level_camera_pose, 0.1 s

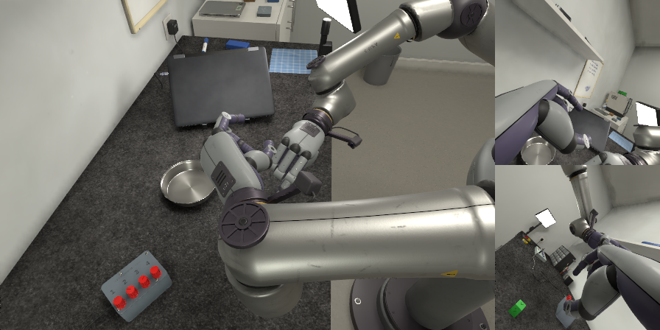R 53 481 372, -53 68 -51, -28 -71 -65, 27, tips 17 17 137, 26 85 138, 5 36 99, -11 30 88. L -1 343 380, 33 38 86, 80 37 -47, 24, tips 17 -19 137, 25 -83 138, 5 -36 99, -11 -30 88. Camera 667, -2 74 67, 100 2 0
R513620343447568449472429435027t500500500i500500500m500500500r500500500 L500586345533538586580537453024t500500500i500500500m500500500r500500500

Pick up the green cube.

R512625338452578460460440431027r500500501 Li500501500
